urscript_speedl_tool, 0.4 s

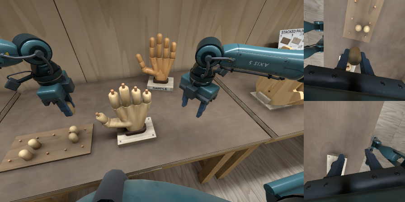R 145 354 334, 0 100 0, 63 0 -78, 56. L -285 340 318, 0 100 0, -23 0 97, 29. Base. Camera 555, 0 69 73, 100 0 0

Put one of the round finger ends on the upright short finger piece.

speedl(in_tool([0.000, 0.000, 0.000, 0.00, 0.00, 0.00]), a=5) # right
rq_move(126) # right
speedl(in_tool([-0.142, -0.003, -0.185, 0.00, 0.00, 0.00]), a=5) # left
rq_move(252) # left
set_base([0.000, 0.000, 0.000])
